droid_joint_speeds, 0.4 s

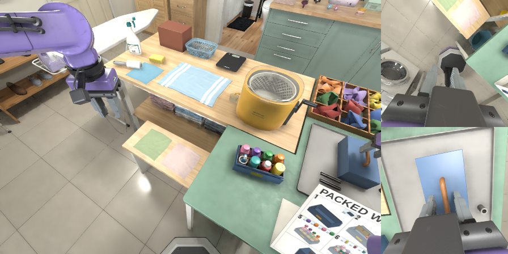R joints 100 55 3 33 9 -58 -9, 483 -745 115, 21 -11 -97, -47 -88 0, 40. L joints 161 35 30 109 -15 -88 63, 451 220 393, 0 0 -100, 0 -100 0, 31. Torso joints 831. Base. Head 0 52. Camera 125 0 740, 62 0 -79, 0 -100 0

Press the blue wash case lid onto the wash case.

[-0.14, -0.01, 0.07, -0.08, 0.05, 0.01, -0.03, 0.57, 0.00, 0.00, 0.00, 0.00, 0.00, 0.00, 0.00, 0.67, 0.000, 0.000, 0.000, 0.000, 0.00, 0.00]
